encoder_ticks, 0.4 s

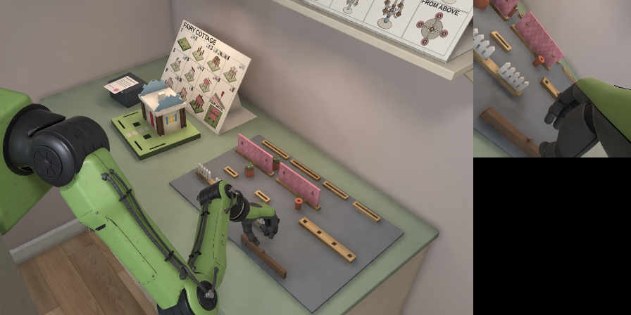R joints -17 41 115 -75 44, 381 -423 916, -10 -27 -96, 88 -48 4, 26, tips 15 28 124, 24 68 125, 6 69 125, -10 40 65. Torso joints 825. Base. Camera -393 -641 1859, 72 27 -64, 36 -93 1
1855,2516,3353,1198,2549,26,15,28,124,24,68,125,6,69,125,-10,40,65,825,0,0,2048

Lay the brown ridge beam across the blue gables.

1851,2508,3322,1231,2551,30,15,24,125,23,69,126,6,69,126,-10,40,66,825,0,0,2048
